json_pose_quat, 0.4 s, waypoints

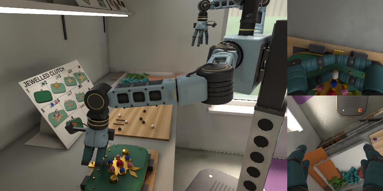R 365 -247 327, 0 0 -100, 0 100 0, 112, tips 19 -66 131, 19 66 131, -19 66 131, -19 -66 131. L 260 704 59, 11 9 -99, 62 -79 0, 0, tips 19 7 108, 19 -6 108, -19 -13 109, -19 13 109. Base. Camera -167 1001 476, 58 -73 -36, -78 -62 0
{"right": {"position": [0.365, -0.247, 0.327], "rotation": [0.001, 0.000, -1.000, 0.000], "gripper": 0.112, "thumb": [0.019, -0.066, 0.131], "index": [0.019, 0.066, 0.131], "middle": [-0.019, 0.066, 0.131], "ring": [-0.019, -0.066, 0.131]}, "left": {"position": [0.260, 0.704, 0.059], "rotation": [0.024, -0.943, -0.327, -0.066], "gripper": 0.000, "thumb": [0.019, 0.007, 0.108], "index": [0.019, -0.006, 0.108], "middle": [-0.019, -0.013, 0.109], "ring": [-0.019, 0.013, 0.109]}, "base": [0.000, 0.000, 0.000]}

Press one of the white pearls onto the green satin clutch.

{"right": {"rotation": [0.000, 0.000, -1.000, -0.001]}, "left": {"position": [0.261, 0.702, 0.053], "rotation": [0.023, -0.940, -0.333, -0.065], "thumb": [0.019, 0.006, 0.108], "index": [0.019, -0.005, 0.107], "middle": [-0.019, -0.009, 0.107], "ring": [-0.019, 0.009, 0.107]}}
